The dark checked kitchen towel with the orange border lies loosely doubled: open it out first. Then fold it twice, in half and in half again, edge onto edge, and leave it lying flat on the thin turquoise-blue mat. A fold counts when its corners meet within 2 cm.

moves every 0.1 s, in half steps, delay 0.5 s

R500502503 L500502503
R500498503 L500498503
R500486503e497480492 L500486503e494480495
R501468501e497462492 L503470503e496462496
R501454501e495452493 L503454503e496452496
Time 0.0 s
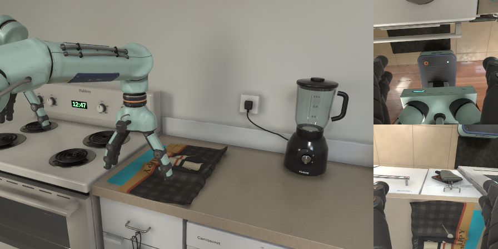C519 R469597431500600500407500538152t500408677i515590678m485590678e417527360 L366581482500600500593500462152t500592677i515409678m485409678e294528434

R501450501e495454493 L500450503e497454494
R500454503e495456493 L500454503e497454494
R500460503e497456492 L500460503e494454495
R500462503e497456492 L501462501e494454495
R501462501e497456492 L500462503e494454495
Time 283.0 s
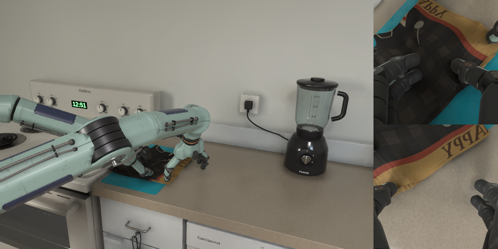C519 R501637504490589545585484550129t500423676i515575678m485575678e456568403 L462636511549569554546532417051t500537677i515465678m485464678e348562448

R504492501
R507482498
R505478494
R505482491 L503510503t500501500
R507490493t500499500
R506498497
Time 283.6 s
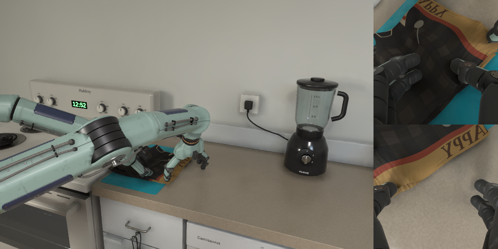C519 R501636504491589545585484549129t500423676i515575678m485575678e456567402 L462637511549569553546532417050t500536676i515465678m485464678e348562448

Lt500502501
hold
hold
R510510501 Lt500502501
R517516496 Lt500503501
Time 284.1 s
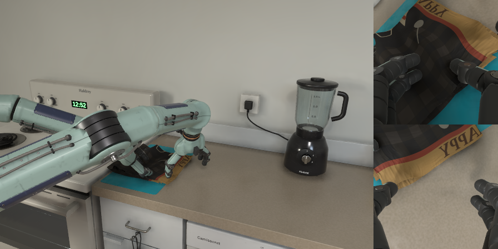C519 R502632501492589546585482549129t500424676i515575678m485575678e456563400 L461637511549569553546532417049t500536676i515465678m485464678e348562448

R518524498 L503508503
R513528501
R506528503
R504522501 L504510501
R503516503 L508510500
L514508496t500503500
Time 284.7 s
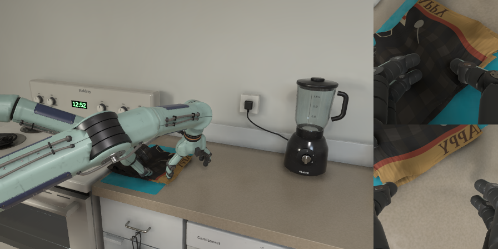C519 R504633501492589546585483549130t500423676i515575678m485575678e457564400 L461637511549569553546532417049t500536677i515465678m485464678e348562448

R502510504 L518508495
L520508496
L520508496
L520508496t500505501
L519508493
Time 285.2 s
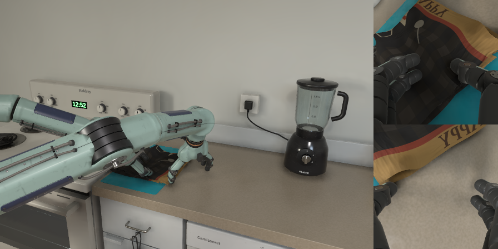C519 R505637500491589546585483549129t500423676i515575678m485575678e457567400 L462636511548569553546532417049t500536677i515465678m485464678e348563448

L519508493
L519508493
L518508495t500505501
L520508496
L520508496t500506502
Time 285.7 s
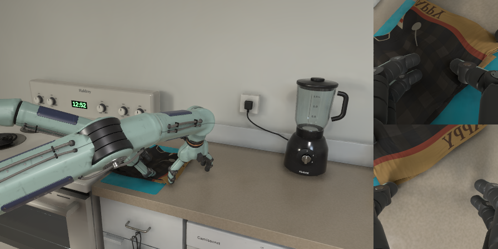C519 R505637500491589545585483549129t500424677i515575678m485575678e457567400 L465637510548569554546532417049t500536676i515465678m485464678e351567446

hold
hold
Lt500506501
hold
Lt500507501
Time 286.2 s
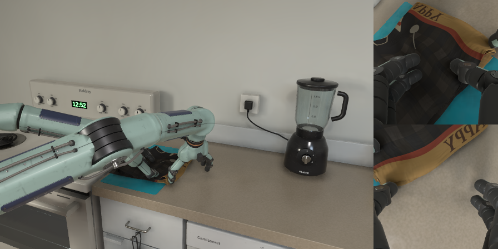C519 R505637500491589545585483549129t500424677i515575678m485575678e457567400 L469637508548569554546532417049t500536676i515465678m485464678e353572445

L506506500
L504500501
L501490501501502499500
L500478503503504497500
L506468505505504494500t500501500
L519466506507506493500t500496499
Rt500498501 L534476504507508490500t500495499
